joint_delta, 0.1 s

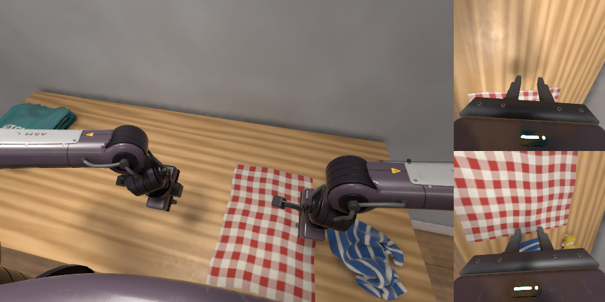R joints 96 41 -119 128 -64 -29 82, 385 -144 991, 30 0 -96, 96 1 30, 34. L joints 87 66 -110 131 -64 -31 60, 382 226 991, 29 0 -96, 96 1 29, 34. Torso joints 864. Base. Head 12 52. Camera 129 14 1568, 61 13 -79, 20 -98 0

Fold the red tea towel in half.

R500499500500499500501500 L500501500500501500499500 B500471501
